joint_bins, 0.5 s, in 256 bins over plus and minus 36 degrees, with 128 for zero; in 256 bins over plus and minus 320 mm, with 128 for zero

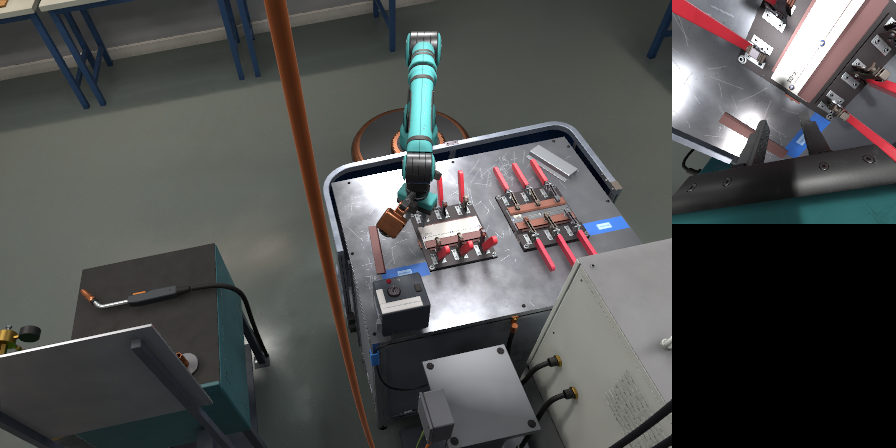R joints 33 24 73 0 84 26, 758 -459 122, 0 0 -100, 86 52 0, 43. Base. Camera 1590 -1020 1340, -60 21 -77, 44 90 -9

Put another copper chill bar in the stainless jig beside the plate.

144 133 131 128 122 42 109 128 128 128
